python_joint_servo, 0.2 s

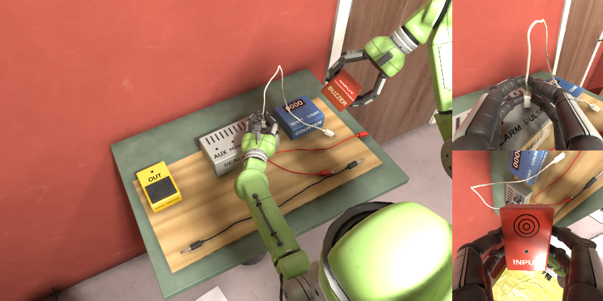R joints 16 -13 85 62 157 161 -87, 507 -144 293, 24 63 -74, -80 -30 -52, 63, tips 18 -40 147, 18 39 146, -18 38 147, -18 -41 147. L joints -7 -16 49 56 88 -38 19, 653 -4 124, 77 -62 -13, -63 -78 0, 0, tips 18 2 146, 18 -5 146, -18 -12 145, -18 11 145. Torso joints 736. Base. Camera 25 379 956, 56 -23 -80, -47 -88 -8
right.servo_j([0.275, -0.235, 1.475, 1.080, 2.746, 2.810, -1.518])
right.gripper.move(0.063)
right.move_thumb(0.018, -0.040, 0.147)
right.move_index(0.018, 0.039, 0.146)
right.move_middle(-0.018, 0.038, 0.147)
right.move_ring(-0.018, -0.041, 0.147)
left.servo_j([-0.119, -0.279, 0.852, 0.979, 1.532, -0.655, 0.330])
left.gripper.move(0.000)
left.move_thumb(0.018, 0.002, 0.146)
left.move_index(0.018, -0.005, 0.146)
left.move_middle(-0.018, -0.012, 0.145)
left.move_ring(-0.018, 0.011, 0.145)
torso.move(0.736)
base.move(0.000, 0.000, 0.000)

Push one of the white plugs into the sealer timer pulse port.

right.servo_j([0.276, -0.232, 1.479, 1.076, 2.745, 2.813, -1.521])
right.gripper.move(0.048)
right.move_thumb(0.019, -0.011, 0.139)
right.move_index(0.019, -0.005, 0.131)
right.move_middle(-0.017, -0.006, 0.130)
right.move_ring(-0.017, 0.001, 0.133)
left.servo_j([-0.119, -0.270, 0.832, 0.973, 1.545, -0.655, 0.313])
left.move_thumb(0.018, -0.026, 0.127)
left.move_index(0.018, 0.033, 0.117)
left.move_middle(-0.018, 0.024, 0.122)
left.move_ring(-0.018, -0.024, 0.123)
